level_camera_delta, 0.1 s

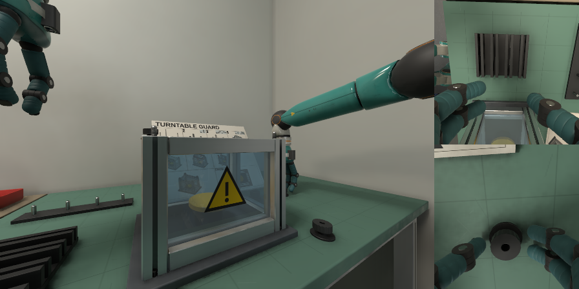R 227 151 504, 0 100 -1, 90 0 44, 44, tips 0 -31 145, 12 30 147, -12 30 147. L -267 -61 190, 0 100 0, -42 0 91, 43, tips 0 31 145, 12 -30 146, -12 -30 146. Base. Head -17 0. Camera 176, 0 0 100, 100 0 0

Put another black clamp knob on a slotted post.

R500500500500500500495t500504500i500495500m500496500 L500500500500500500501t500501500i500501500m500501500 B500500500 E501500
